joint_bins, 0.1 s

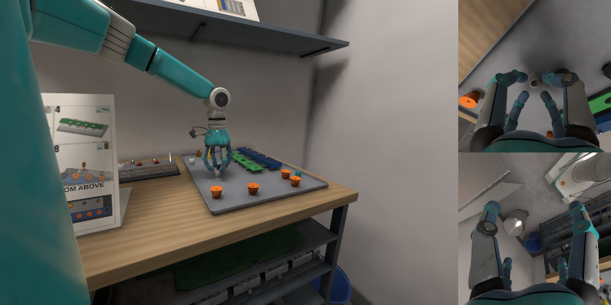R joints 86 54 -69 103 -83 92 158, 448 -181 1047, 0 0 -100, 0 100 0, 126, tips 0 -73 123, 72 0 123, 0 72 123, -72 0 123. L joints 84 82 -107 84 108 -62 -90, 462 516 923, 1 0 -100, 20 98 0, 33, tips 0 24 123, 24 0 123, 0 -23 122, -23 0 123. Torso joints 476. Base. Head 50 15. Camera 137 72 1118, 62 74 -26, 77 -64 0

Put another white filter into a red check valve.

128 128 128 128 128 128 128 255 128 128 128 128 128 128 128 128 128 128 128 128 127 127 128 128 128 129 128 59 128 128 128 128 128 128 128 128 128 128 128 128 128 128 128 128 128 128
